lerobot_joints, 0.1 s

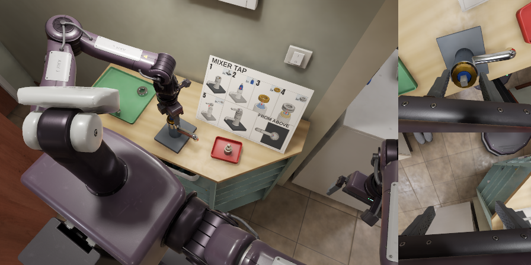R joints 2 118 -3 105 -81 27 106, 379 -483 326, 0 0 -100, 0 100 0, 110. L joints 101 42 -115 113 -71 1 -41, 420 167 147, 0 0 -100, -35 -94 0, 53. Torso joints 849. Base. Camera 12 -248 1052, 39 28 -88, 55 -84 -2
{"right_j1.pos": 2.4, "right_j2.pos": 118.4, "right_j3.pos": -3.4, "right_j4.pos": 105.0, "right_j5.pos": -81.4, "right_j6.pos": 27.2, "right_j7.pos": 105.6, "right_grip.pos": 100, "left_j1.pos": 101.4, "left_j2.pos": 41.9, "left_j3.pos": -115.3, "left_j4.pos": 113.4, "left_j5.pos": -70.5, "left_j6.pos": 0.8, "left_j7.pos": -40.7, "left_grip.pos": 48, "t1.pos": 848.5, "forward.pos": 0.0, "left.pos": 0.0, "turn_left.pos": 0.0}

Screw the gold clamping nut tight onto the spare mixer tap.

{"right_j1.pos": 2.5, "right_j2.pos": 118.7, "right_j3.pos": -3.2, "right_j4.pos": 104.8, "right_j5.pos": -81.6, "right_j6.pos": 27.6, "right_j7.pos": 105.5, "right_grip.pos": 100, "left_j1.pos": 100.3, "left_j2.pos": 42.5, "left_j3.pos": -113.4, "left_j4.pos": 113.4, "left_j5.pos": -72.0, "left_j6.pos": 0.5, "left_j7.pos": -15.5, "left_grip.pos": 48, "t1.pos": 845.7, "forward.pos": 0.0, "left.pos": 0.0, "turn_left.pos": 0.0}
